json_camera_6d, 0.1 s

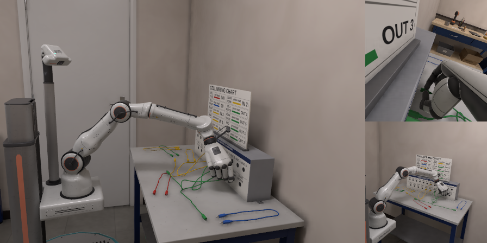R 218 286 1273, 25 91 32, 20 28 -94, 0, tips 24 52 155, 26 77 157, 9 65 88, -14 62 79, -31 60 72. Base. Camera 573, 4 -98 -20
{"arm": {"position": [0.218, 0.286, 1.273], "rotation": [0.948, -0.298, 0.114, 0.200, 0.279, -0.939], "gripper": 0.000, "thumb": [0.024, 0.052, 0.155], "index": [0.026, 0.077, 0.157], "middle": [0.009, 0.065, 0.088], "ring": [-0.014, 0.062, 0.079], "little": [-0.031, 0.060, 0.072]}, "base": [0.000, 0.000, 0.000]}

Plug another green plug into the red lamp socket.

{"arm": {"position": [0.221, 0.286, 1.274], "rotation": [0.948, -0.299, 0.113, 0.200, 0.278, -0.939], "gripper": 0.000, "thumb": [0.026, 0.063, 0.150], "index": [0.028, 0.067, 0.151], "middle": [0.009, 0.064, 0.089], "ring": [-0.014, 0.062, 0.078], "little": [-0.032, 0.060, 0.071]}, "base": [0.000, 0.000, 0.000]}
